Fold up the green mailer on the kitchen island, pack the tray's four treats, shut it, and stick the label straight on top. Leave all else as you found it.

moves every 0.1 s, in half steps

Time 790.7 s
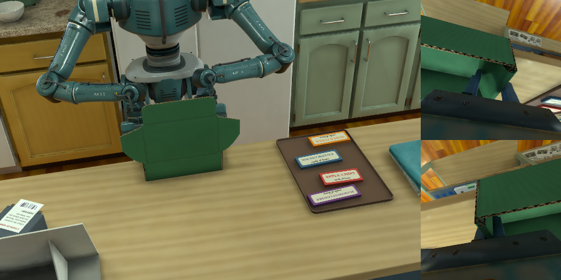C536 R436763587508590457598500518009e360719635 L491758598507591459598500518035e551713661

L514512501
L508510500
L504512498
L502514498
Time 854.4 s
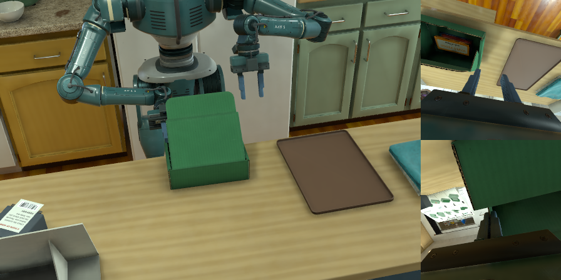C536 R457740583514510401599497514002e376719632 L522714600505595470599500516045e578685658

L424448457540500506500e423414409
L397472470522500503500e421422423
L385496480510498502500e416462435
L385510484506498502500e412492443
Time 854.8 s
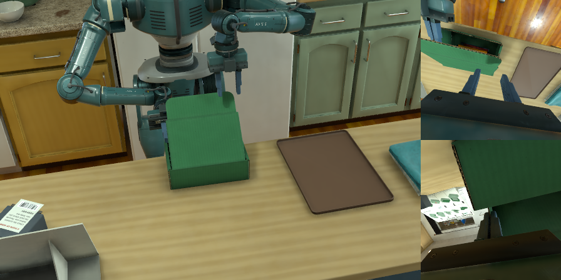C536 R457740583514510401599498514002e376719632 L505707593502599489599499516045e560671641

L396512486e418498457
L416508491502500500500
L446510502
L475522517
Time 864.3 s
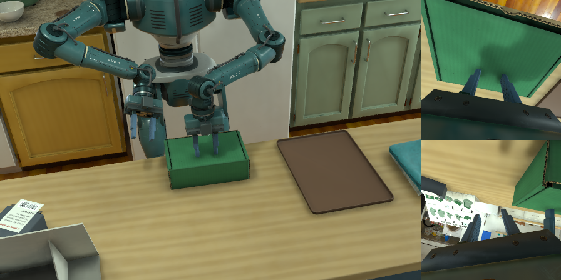C536 R435734576498552415587543525045e374668615 L486747573502599487599500516045e539689633

R377500431506488564500e412510547
R374498435505488566500e424512547 L500500496
R374494435503488566500e436512546 L500470496
R370498435506490564500e444516544 L506436502
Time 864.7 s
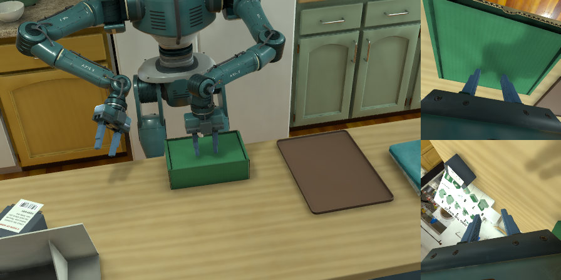C536 R412734563483551415559574532045e357670625 L486746573502599487599500516045e539688633

R372496433504490560500e456510538 L531414525500508498500
R376496433504490554500e461510535 L560414548502518498500
R378500437502492542500 L582426565504532496500
R382504441501494532500 L589434574506544494500
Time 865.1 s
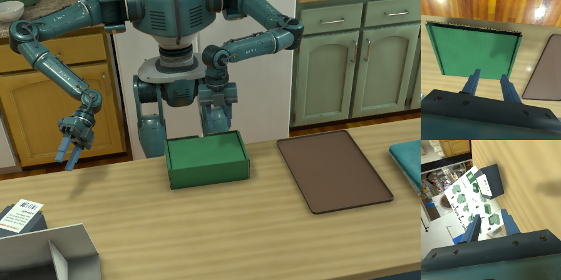C536 R381734546469543415522590537045e348672633 L500726584502599488600498498045e554680637

R404504452501496520500 L591440570506546494500
R433500463e487508518 L588448561506540496500
R467498479500500502500e494510508 L568460547504526498500
L545472534502512498500
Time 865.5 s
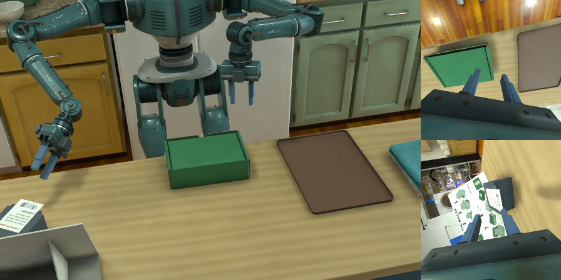C536 R369734540467541415515591538045e345674637 L516716596502599489597496474045e570675649

L521486517502504498500
L508496506
hold
hold
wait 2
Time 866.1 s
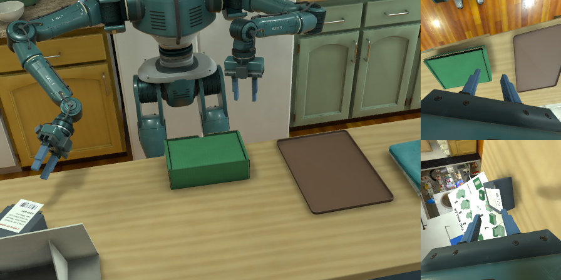C536 R369734540467541415515591538045e345674637 L517715597502599490596495473045e573675651

R494526488484500507481
R491550476467500513500
R487566467461500517500
R487560465463500515500
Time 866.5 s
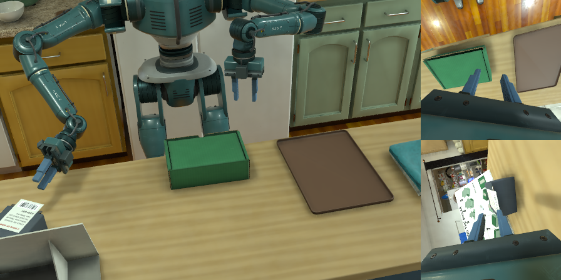C536 R368740536465526410510597524027e351683631 L517715597502600490596495473045e573675651

R487544465474500509500
R485524463488500506500
R483510461496500502500
R483504463
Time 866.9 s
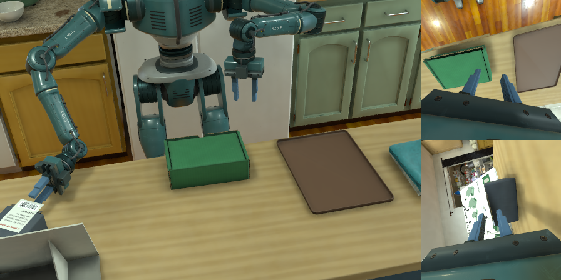C536 R365748528464509407503600508026e359692627 L517715597502599490596495473045e573675651

R491502478
R496500494
hold
hold
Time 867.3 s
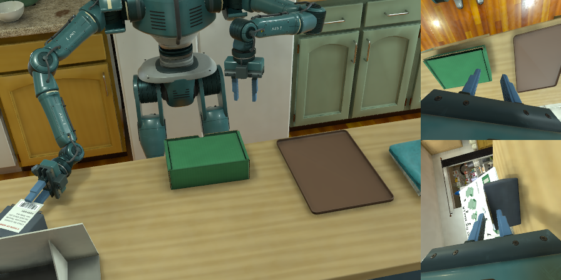C536 R363749524464509407504600508026e361692626 L517715597502600490596495473045e573675651

R500500500500500500496
hold
R500500500500500500496
R500500500500500500496
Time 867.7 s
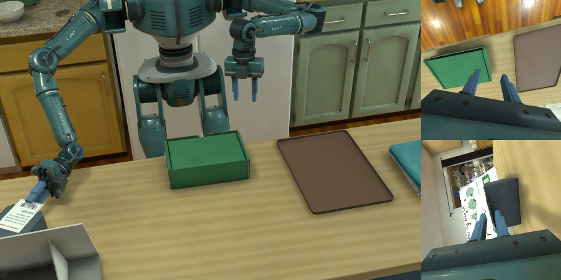C536 R363749524464509407504600508019e361692626 L517715597502600490596495473045e573675651

R500500500500500500496
R500500500500500500496
R500500500500500500496
R500500500500500500496
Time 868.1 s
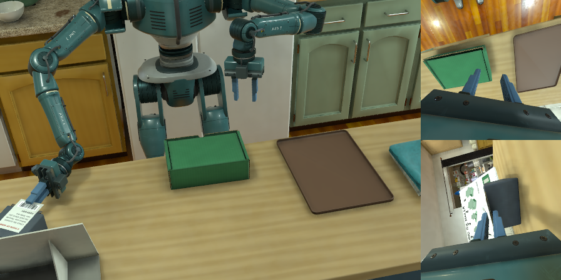C536 R363749524464509407504600508011e361692626 L517715597502600490596495473045e573675651

R500500500500500500497
hold
R500500500500500500497
hold
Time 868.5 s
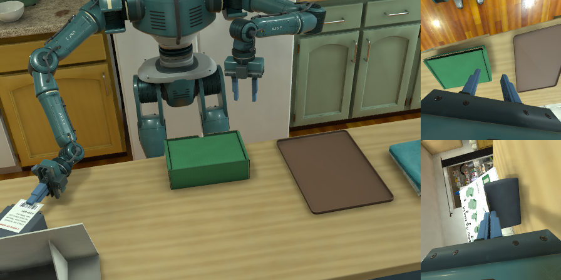C536 R363748524464508407503600507001e361692626 L517715597502600490596495473045e573675651

hold
hold
R498488496e496484500
R498466492e490472500
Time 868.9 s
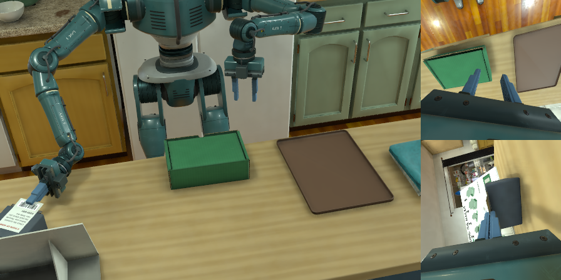C536 R363747524464508407503600508000e360691626 L517715597502600490596495473045e573675651

R498444492
R506438498
R535444519
R568454541500498500500
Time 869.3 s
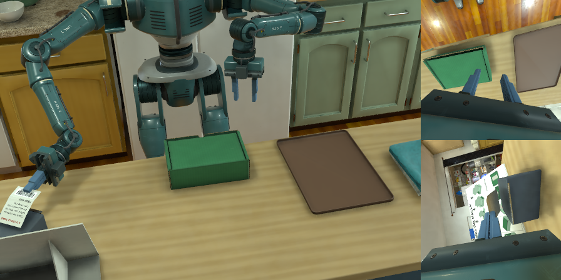C536 R366735525464509407504600508000e356684627 L517715597502600490596495473045e573675651

R590466554500494500500e492476502
R602472558500492500500
R602480558500490502500
R602484556500486502500
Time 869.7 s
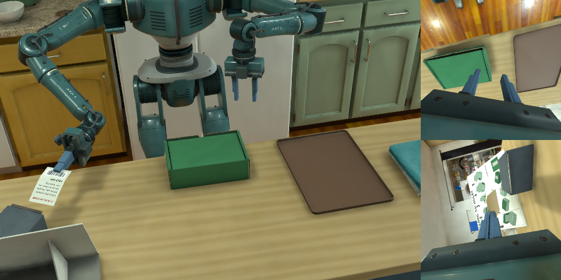C536 R386729537469509405503600509000e355681628 L517715597502600490596495473045e573675651

R604486554498484500500e517500487
R608486556498484500500e521500483
R608486554500482500500e527500479
R608488552500480500500e533506477
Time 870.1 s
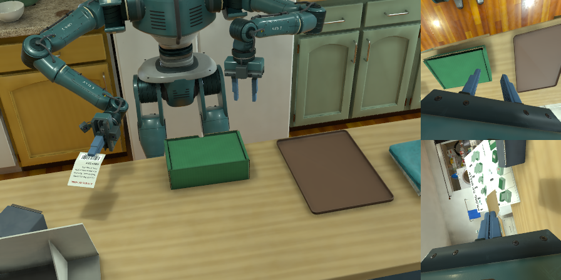C536 R406726548480509402502600508000e359681624 L517715597502600490596495473045e573675651

R606490552500482500500e537510475
R606494556500482500500e547512472
R608496558500480500500e553516472
R608498558498480500500e559518472
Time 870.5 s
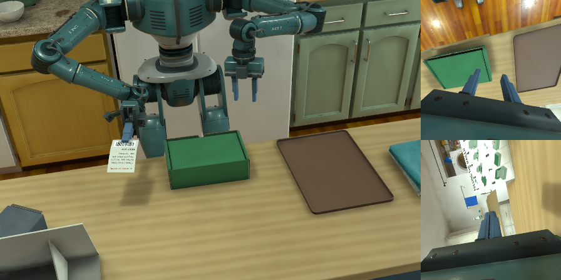C536 R429724560493509401501600509000e368683619 L517715597502600490596495473045e573675651

R608504558500482500500e569524473
R606510558500482500500e575526475
R606510558500484500500e581526477
R604510558500486500500e585530483
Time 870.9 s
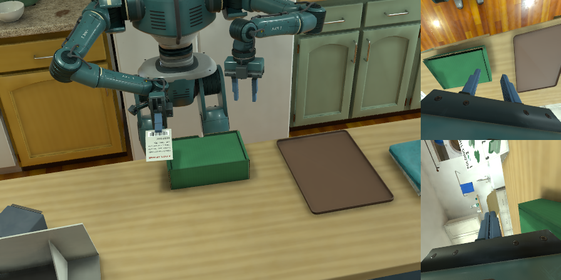C536 R455726575508509401499600509000e384689613 L517715597502600490596495473045e573675651

R602512558500488500500e588534489
R596516558500492500500e590534495
R578514547500494500500
R559512534
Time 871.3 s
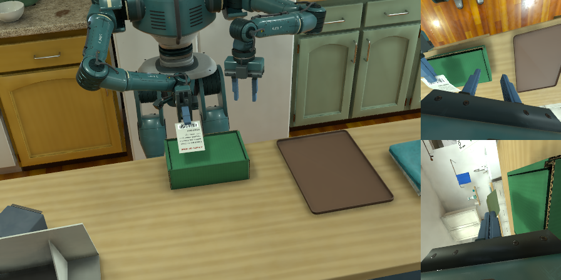C536 R475728586515509401499600508000e403696613 L517715597502600490596495473045e573675651

R531508519
hold
hold
hold
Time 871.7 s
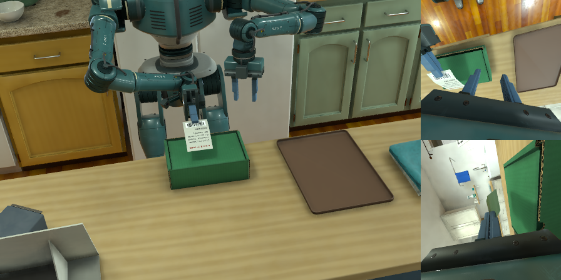C536 R479729589515509402499600509000e407698613 L517715597502600490596495473045e573675651

hold
R500524492 L500500500500500500473
R501548486 L498500498500504500500
R502556494502500500500 L485508485502518500500
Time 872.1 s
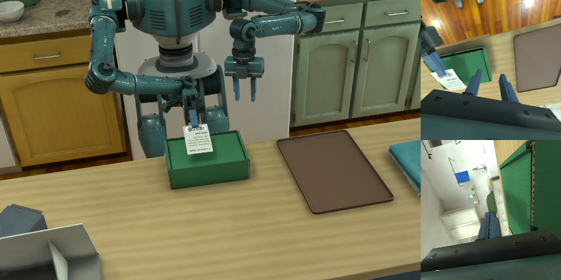C536 R479734587515509402499600508000e407700614 L517715597502600490596495472033e572675651

R502550504504500500500e510522508 L467516473502534498500
R502540508506500500500 L453522464502548496500
R500530506508500500500 L446524458502556496500
R498516504 L444524456504558496500
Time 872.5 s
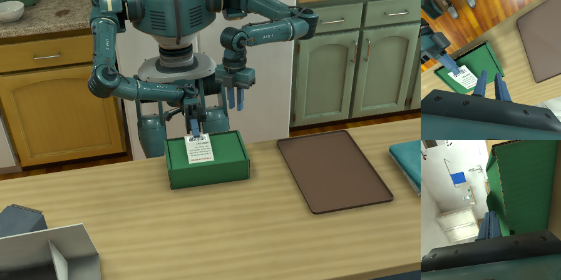C536 R479743589515512402499599512000e408704616 L508719590501600492582494443018e564676644

R498506502 L444526454504558496500
R500502500502500500500 L446528452502558496500
R500500500 L446528450502558498500
L446526450502558498500
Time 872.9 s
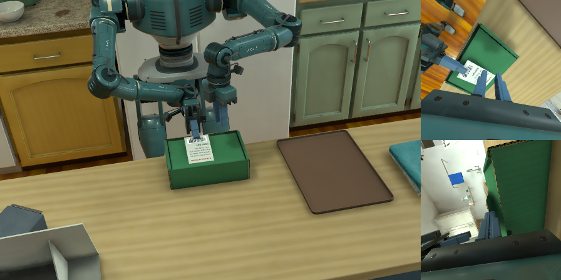C536 R479744589515514402499599514000e408705616 L496725579501600495550495414018e550678635

L448530454502556496500
L447546462502546496500
L449564470502534498500e431518485
L461570482500518500500
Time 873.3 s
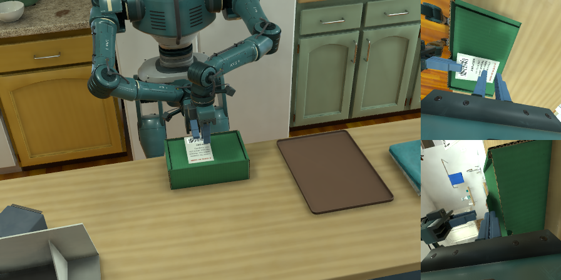C536 R479744589515514402499599514000e408705616 L486733572502600497520497402018e533680630

L474564493
L488550498
L496536500
L502528500
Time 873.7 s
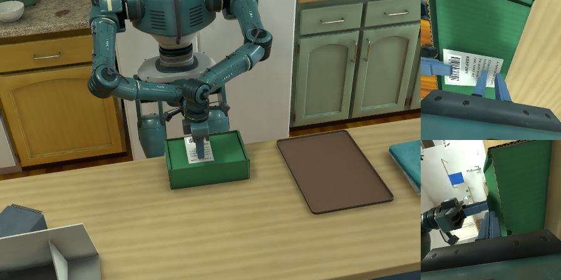C536 R479744589515514402499599514000e408704616 L481746570501600497515497401018e529686630

L502524502
L502516502
L502516502
L502516502
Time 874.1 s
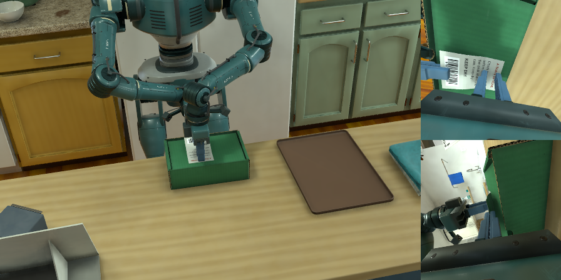C536 R479744589515514402498599514000e408704616 L482748570501600496515496401018e529687630

hold
hold
R500498500500500500516
R500494498
R500492498
